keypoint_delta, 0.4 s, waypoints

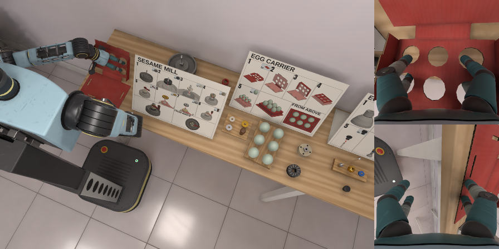R -461 1256 501, 22 82 53, 32 -58 75, 102, tips 18 -58 131, 19 60 131, -19 60 131, -19 -57 131. L -364 1161 725, 35 90 25, -85 19 49, 89, tips 18 52 131, 19 -53 131, -19 -54 131, -19 52 131. Base. Camera 1235, 0 95 33, 100 0 0

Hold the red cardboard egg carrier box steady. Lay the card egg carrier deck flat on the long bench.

R500500502503498500499505495t500499500i500497501m500497501r500500500 L496496500504499498496501502t500500500i500501500m500501500r500500500 B500500500
